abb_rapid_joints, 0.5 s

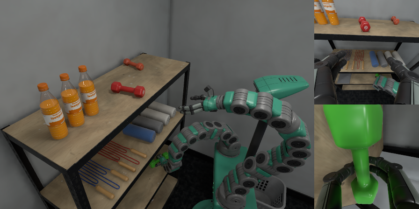R joints -28 24 -6 27 89 -18 -4, 616 -179 620, 54 -67 -52, 41 -33 85, 21, tips 0 -28 147, 12 9 144, -12 10 144. L joints 6 -10 9 19 8 24 68, 376 227 1538, 88 -28 -37, -31 -95 0, 97, tips 0 58 145, 12 -56 147, -12 -56 147. Camera 324 1015 2061, 21 -80 -56, -97 -25 0
T_ROB_R: MoveAbsJ [-28.4,24.2,-6.0,27.2,89.4,-18.5,-3.7], vmax, fine, tool0;
T_ROB_R: g_MoveTo 20.8;
T_ROB_R: Set_thumb [0.0,-28.4,146.9];
T_ROB_R: Set_index [11.5,8.7,143.6];
T_ROB_R: Set_middle [-11.5,10.3,143.5];
T_ROB_L: MoveAbsJ [6.4,-10.3,8.8,19.1,8.3,23.7,67.5], vmax, fine, tool0;
T_ROB_L: g_MoveTo 96.8;
T_ROB_L: Set_thumb [0.0,57.7,145.2];
T_ROB_L: Set_index [11.5,-56.3,146.8];
T_ROB_L: Set_middle [-11.5,-56.1,146.7];

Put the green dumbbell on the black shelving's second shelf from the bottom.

T_ROB_R: MoveAbsJ [-28.2,24.7,-6.0,27.1,88.8,-18.3,-3.0], vmax, fine, tool0;
T_ROB_R: g_MoveTo 5.8;
T_ROB_R: Set_thumb [0.0,9.3,130.0];
T_ROB_R: Set_index [11.5,-3.4,137.3];
T_ROB_R: Set_middle [-11.5,-2.3,137.6];
T_ROB_L: g_MoveTo 97.1;
T_ROB_L: Set_thumb [0.0,57.8,145.2];
T_ROB_L: Set_index [11.5,-56.6,147.0];
T_ROB_L: Set_middle [-11.5,-56.5,146.7];
